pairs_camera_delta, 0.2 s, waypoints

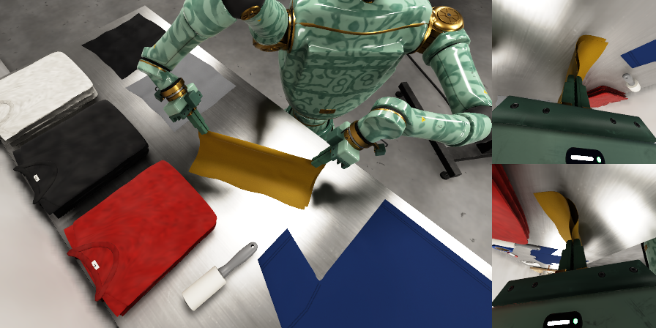R -126 -104 736, 47 69 55, 32 -72 62, 2. L 197 -7 688, -52 44 73, -27 73 -63, 2. Camera 727, 0 -45 -89

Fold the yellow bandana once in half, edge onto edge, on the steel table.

R: position x=+7 y=-11 z=+29 rotation rx=-1.6 ry=-0.7 rz=+0.4 grip=+2 | L: position x=+9 y=-11 z=+30 rotation rx=-1.5 ry=+0.3 rz=-0.1 grip=+2
